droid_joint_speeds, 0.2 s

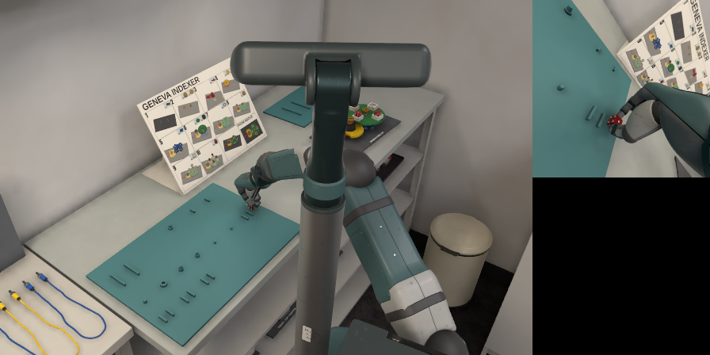R joints -53 49 77 15 -22, 482 568 28, 23 -8 -97, 33 95 0, 5, tips 15 33 124, 15 62 125, 6 44 66. Torso joints 592. Base. Camera -501 26 960, 71 36 -60, 45 -90 -1

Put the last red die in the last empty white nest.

[-0.01, -0.01, 0.03, -0.03, -0.15, 1.00, 0.000, 0.000, 0.000, 0.000, 0.000, 0.000, 0.000, 0.000, -0.007, 0.000, 0.000, 0.000, 0.00]
